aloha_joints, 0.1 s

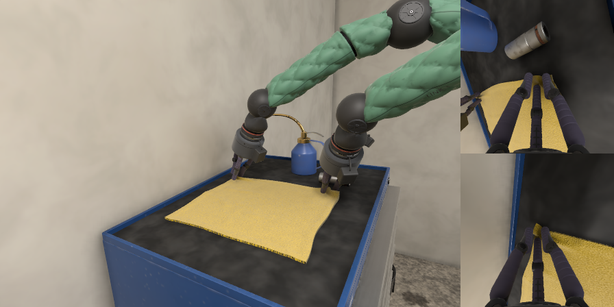R joints 36 55 4 53 -47 36 -95, 629 -685 20, 23 -43 -87, -97 -2 -24, 17. L joints -49 87 3 46 24 39 80, 429 -497 21, -11 -57 -82, -76 57 -29, 21. Torso joints 344. Camera 793 110 289, -18 -95 -24, -98 20 -6
[-0.847, 1.520, 0.048, 0.811, 0.411, 0.684, 1.399, 0.20, 0.628, 0.954, 0.069, 0.925, -0.825, 0.635, -1.664, 0.17, 0.344]

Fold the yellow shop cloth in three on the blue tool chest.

[-0.834, 1.554, 0.033, 0.773, 0.402, 0.714, 1.405, 0.10, 0.622, 0.956, 0.080, 0.930, -0.844, 0.629, -1.637, 0.08, 0.344]
